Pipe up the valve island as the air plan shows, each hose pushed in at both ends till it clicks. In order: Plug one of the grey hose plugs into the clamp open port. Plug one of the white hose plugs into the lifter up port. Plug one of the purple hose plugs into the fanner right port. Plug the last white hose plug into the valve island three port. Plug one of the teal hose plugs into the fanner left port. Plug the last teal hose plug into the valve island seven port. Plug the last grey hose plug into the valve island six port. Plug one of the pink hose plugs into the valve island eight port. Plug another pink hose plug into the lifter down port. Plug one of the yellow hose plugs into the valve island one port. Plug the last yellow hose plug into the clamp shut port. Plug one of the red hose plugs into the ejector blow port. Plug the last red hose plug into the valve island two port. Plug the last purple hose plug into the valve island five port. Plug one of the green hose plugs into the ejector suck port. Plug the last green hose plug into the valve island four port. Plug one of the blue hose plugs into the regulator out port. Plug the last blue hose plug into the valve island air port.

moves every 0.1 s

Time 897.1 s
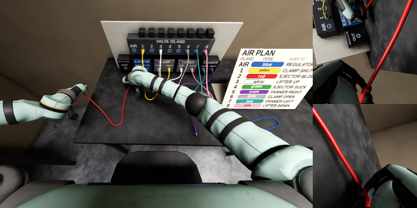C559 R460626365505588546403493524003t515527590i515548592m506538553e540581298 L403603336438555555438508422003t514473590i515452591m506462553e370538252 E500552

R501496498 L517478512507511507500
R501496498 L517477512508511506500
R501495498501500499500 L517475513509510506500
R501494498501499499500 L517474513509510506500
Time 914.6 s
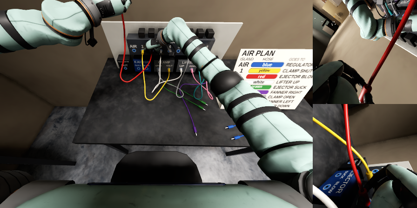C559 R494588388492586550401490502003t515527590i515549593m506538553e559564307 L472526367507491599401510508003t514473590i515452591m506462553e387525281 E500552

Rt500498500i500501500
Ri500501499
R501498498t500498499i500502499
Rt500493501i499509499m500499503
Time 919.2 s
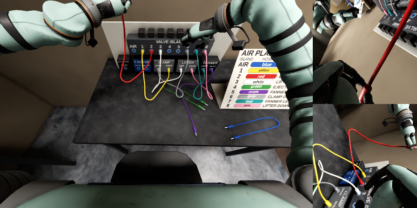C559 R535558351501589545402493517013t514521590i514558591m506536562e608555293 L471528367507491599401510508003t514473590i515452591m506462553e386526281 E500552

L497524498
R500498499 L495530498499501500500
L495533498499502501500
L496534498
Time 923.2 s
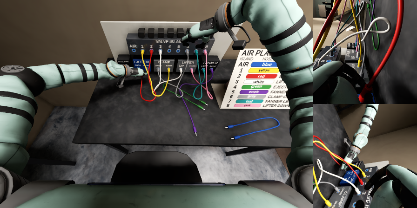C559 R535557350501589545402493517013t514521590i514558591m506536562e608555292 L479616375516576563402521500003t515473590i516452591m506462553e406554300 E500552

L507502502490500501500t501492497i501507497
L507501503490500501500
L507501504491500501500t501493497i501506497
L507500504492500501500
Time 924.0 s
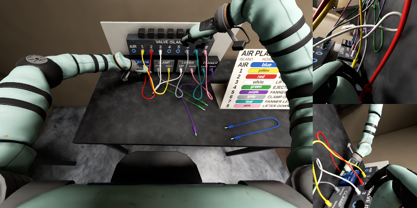C559 R535558351501589545402493517013t514521590i514558591m506536562e608555292 L485618378515589543402518495003t515473590i515452591m506462553e420551306 E500552

hold
hold
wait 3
L499499498
hold
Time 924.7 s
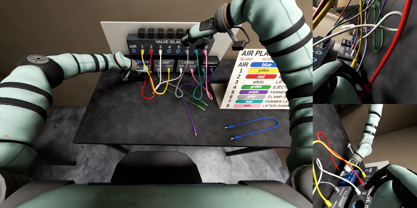C559 R535558351501589545402493517013t514521590i514558591m506536562e608555292 L485619378514589542402518495003t515473590i515452591m506462553e420551306 E500552

hold
hold
L500498499
L500498502
L501497506
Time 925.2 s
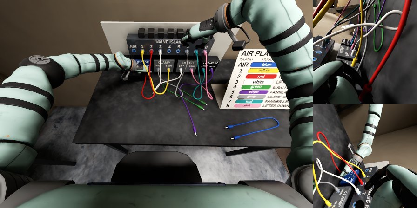C559 R535558351501589545402493517013t514521590i514558591m506536562e608555293 L485619379514589542402518495003t515473590i515452591m506462553e420551306 E500552

L501497507
L501498506t501492496
L500498504t501493496
hold
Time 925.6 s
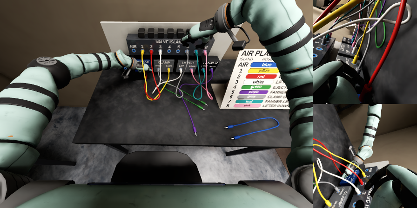C559 R535558351501589545402493517013t514521590i514558591m506536562e608555292 L485618382514589542402518495003t515473590i515452591m506462553e423553307 E500552

Lt501493497
hold
hold
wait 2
L500498499
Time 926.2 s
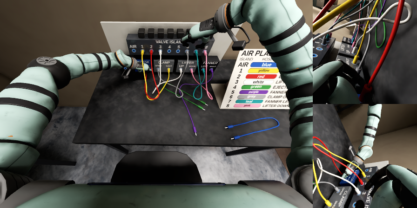C559 R535558351501589545402493517013t514521590i514558591m506536562e608555292 L485618382514589542402518495003t515473590i515452591m506462553e423553307 E500552

L500498500
L500498501
L500498502
L500498501
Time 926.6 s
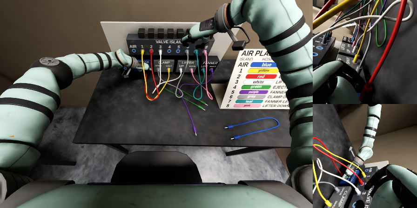C559 R535558351501589545402493517013t514521590i514558591m506536562e608555292 L485618384514589542402518495003t515473590i515452591m506462553e425553307 E500552

L500498501
L500498501
L499498501
L499498501
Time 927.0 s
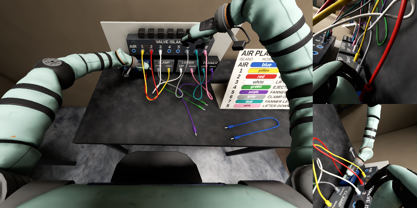C559 R535558351501589545402493517013t514521590i514558591m506536562e608555292 L485618385514589542402518495003t515473590i515452591m506462553e426554307 E500552

L500498501
L500498501
hold
Lt501491496i502507496
Lt501489495i502509495
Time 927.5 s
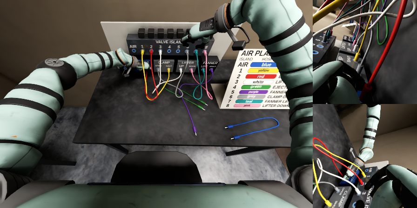C559 R535558351501589545402493517013t514521590i514558591m506536562e608555293 L485618385514589542402518495003t515473590i516452591m506462553e427555308 E500552

Lt501488494i502510494
Lt501486493i501512493
Lt501485492i501513492
Li501514492
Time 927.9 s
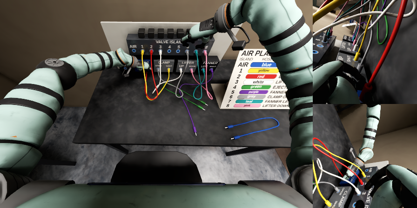C559 R535558351501589545402493517013t514521590i514558591m506536562e608555293 L485618386514589542402518495003t515473590i517452591m506462553e427555308 E500552

L500499500
L499499502501500500500
L499498502
L499499502501499500500
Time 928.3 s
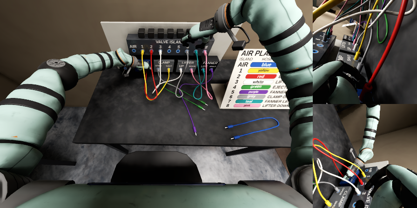C559 R535558351501589545402493517013t514521590i514558591m506536562e608555293 L485618386514589543402518495003t515473590i517453591m506462553e428555308 E500552

L499499503502499500500
L500498503502500500500
L500498503502500501500
L499499504502499501500
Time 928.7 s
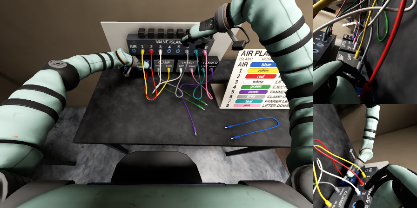C559 R535557351501589545402493517013t514521590i514558591m506536562e608556293 L485618388514588545402518495003t516473590i517453591m506462553e429556308 E500552

L499499505502499500500
L499499505
L499499506502500500500
L499499506
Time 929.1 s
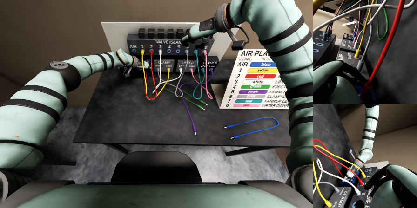C559 R535557351501589545402493517013t514521590i514558591m506536562e608556294 L485618389514587548402518495003t516473589i517453591m506462553e429557309 E500552

L499499505501499500500
L499498505
L499498506
Li501514491
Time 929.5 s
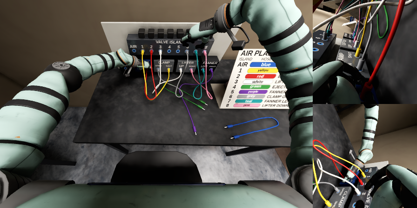C559 R535557351501589545402493517013t514521590i514558591m506536562e608556294 L485618390514587548402518495003t517473589i517452591m506462553e430558309 E500552

L500500500500500500500
L500499500
hold
hold
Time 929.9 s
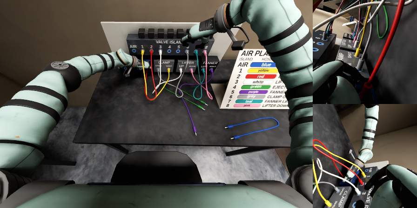C559 R535558351501589545402493517013t514521590i514558591m506536562e608556293 L485619389514587548402518495003t516472589i517452591m506462553e429557308 E500552

hold
hold
L500498499
L499498497
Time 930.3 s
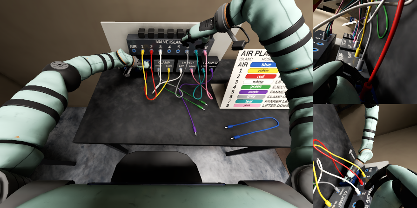C559 R535558351501589545402493517013t514521590i514558591m506536562e608556293 L485619389514587548402518495003t516472589i517452592m506462553e429557308 E500552

L500498496
L500498494
L500498494t502487494i502513491
L500498494t502486493i502514490
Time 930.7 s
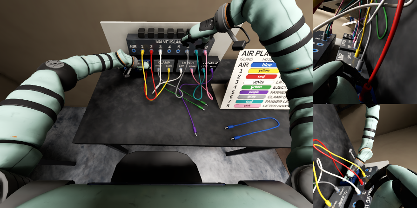C559 R535558350501589545402493517013t514521590i514558591m506536562e608555292 L485619388513587548402518495003t514472589i516452592m506462553e427556307 E500552

Lt503485492i503515489
hold
hold
L500497497
hold
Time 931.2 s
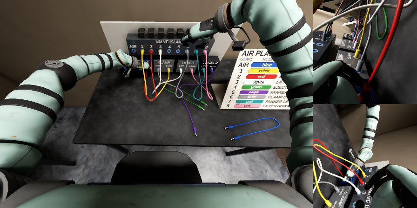C559 R535558350501589545402493517013t514521590i514558591m506536562e608555292 L485619387514587548402518495003t514472589i515452592m506462553e427556307 E500552

hold
hold
Lt502491496i502510494
Lt500498499i500502499
Lt500501500i500499500
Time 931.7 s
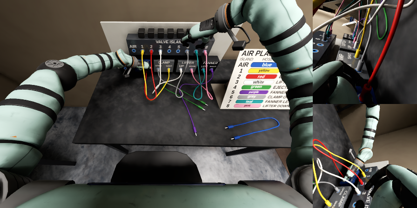C559 R535558350501589545402493517013t514521590i514558591m506536562e608555292 L485618388514587548402518495004t514473590i515451593m506462553e427556307 E500552

Lt500501500i500499500
Lt500502500i500498500
Lt500503499i500498499
Lt500507501i499491499m500501503
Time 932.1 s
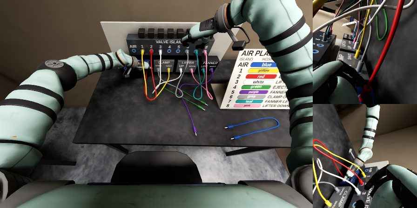C559 R535558351501589545402493517013t514521590i514558591m506536562e608555292 L485618388514587548402518495008t514476590i515449592m506462553e427556307 E500552

Lt500507501i499493499m500500505
Lt500503501m500500505
Lt501499500m500500505
Lt500498500m500501504
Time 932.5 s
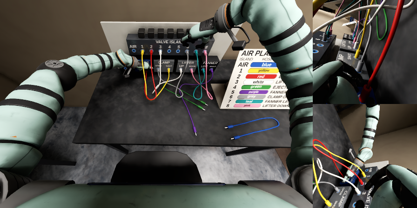C559 R535558351501589545402493517013t514521590i514558591m506536562e608555292 L485618388514587548402518495015t514480591i514442591m506463559e427556307 E500552

Lm500501503
Lt500499500m500500502
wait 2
L499491494
L497483488
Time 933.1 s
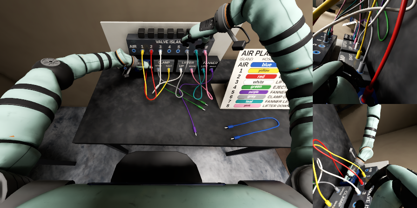C559 R535558350501589545402493517013t514521590i514558591m506536562e608555292 L485616386513587548402518495014t514479591i514442591m506463562e425554307 E500552

L491480482
L483480479500500500500
L477482480
L473486481
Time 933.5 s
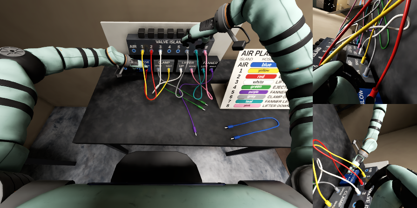C559 R535558351501589545402492517013t514521590i514558591m506536562e608555293 L477609378513586549402518494014t514479591i514442591m506463562e413544304 E500552

L473485482502501499500
L474482482504502497500
L475479483505502496500
L475477485506502496500
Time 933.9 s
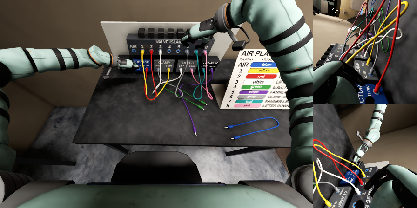C559 R535558351501589545402493517013t514521590i514558591m506536562e608555292 L465601371517582554403522498014t514479591i514442591m506463562e398540295 E500552

L476476486506503496500
L478474486506503496500
L479474486506502496500
L479474486506502496500
